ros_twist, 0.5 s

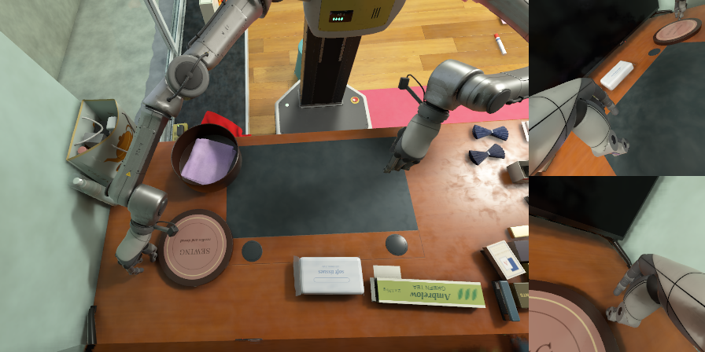R 819 -674 23, 26 -6 -96, 70 -68 23, 13, tips 15 30 134, 16 71 135, 7 47 81, -10 44 71. L 578 38 150, -3 -10 -99, -91 42 -2, 32, tips 13 -18 134, 16 -83 136, 6 -47 80, -11 -43 72. Camera 882 -266 856, -36 -5 -93, 3 100 -7

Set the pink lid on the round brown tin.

right_twist: {linear: {x: -0.019, y: 0.072, z: -0.006}, angular: {x: 0.02, y: 0.04, z: 0.08}}
right_gripper: {position: 0.013}
right_thumb: {thumb_x: 0.000, thumb_y: 0.000, thumb_z: 0.000}
right_index: {index_x: 0.000, index_y: 0.000, index_z: 0.000}
right_middle: {middle_x: 0.000, middle_y: 0.000, middle_z: 0.000}
right_ring: {ring_x: 0.000, ring_y: 0.000, ring_z: 0.000}
left_twist: {linear: {x: 0.065, y: -0.140, z: -0.027}, angular: {x: -0.16, y: 0.02, z: 0.32}}
left_gripper: {position: 0.032}
left_thumb: {thumb_x: 0.000, thumb_y: 0.000, thumb_z: 0.000}
left_index: {index_x: 0.000, index_y: 0.000, index_z: 0.000}
left_middle: {middle_x: 0.000, middle_y: 0.000, middle_z: 0.000}
left_ring: {ring_x: 0.000, ring_y: 0.000, ring_z: 0.000}
